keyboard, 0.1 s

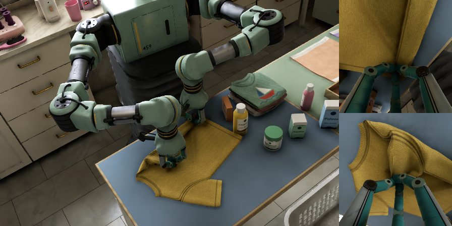R -93 856 643, 1 100 0, 69 -1 73, 2, tips 0 -6 143, 10 -5 141, 8 6 138. L -11 860 830, 0 100 0, -100 0 -3, 1, tips 0 9 143, 8 -2 142, -7 -4 142. Base. Camera 1704, -9 70 71, 99 12 0

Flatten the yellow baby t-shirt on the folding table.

R> z28 thumb 0 -3 2 index 4 -2 4 middle -2 5 3 L> z24 thumb 0 3 3 index 3 -2 4 middle -4 -1 4
